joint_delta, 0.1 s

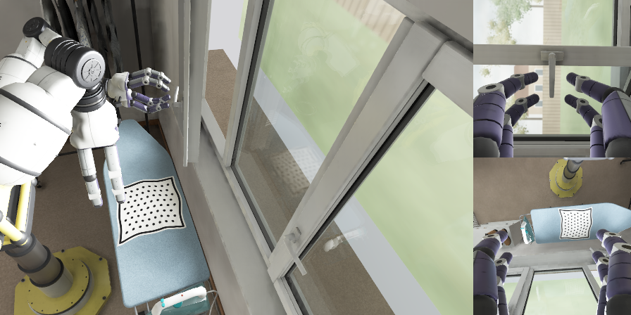R joints 160 22 -119 70 -32 115 134, 516 -244 1537, 0 0 -100, 0 100 0, 202, tips 29 -117 235, 29 116 235, -29 116 235, -29 -116 235. L joints 136 58 -114 134 -154 54 -86, 754 252 1388, 96 -26 -1, -1 0 -100, 64, tips 29 45 234, 29 -45 234, -29 -45 234, -29 45 234. Torso joints 581. Camera 617 -853 2259, 30 59 -75, 94 -30 14

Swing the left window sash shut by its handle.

R500500500499501501500500 L491486496475488487506494t500498500i500503500m500503500r500497500
